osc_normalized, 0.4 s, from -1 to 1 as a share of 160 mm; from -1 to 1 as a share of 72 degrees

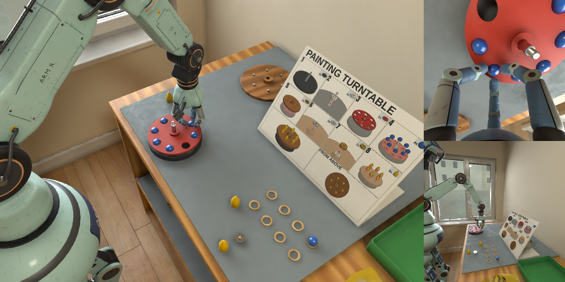R 481 166 60, 0 0 -100, -26 97 0, 24, tips 0 -22 147, 17 11 147, -17 9 146. Base. Camera 152 -520 844, 33 56 -76, 86 -52 -1

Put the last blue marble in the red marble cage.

[0.058, -0.344, 0.170, 0.000, -0.001, -0.058, 0.53, 0.000, -0.006, -0.001, 0.018, 0.010, 0.000, -0.006, 0.013, 0.005, 0.000, 0.000, 0.000]
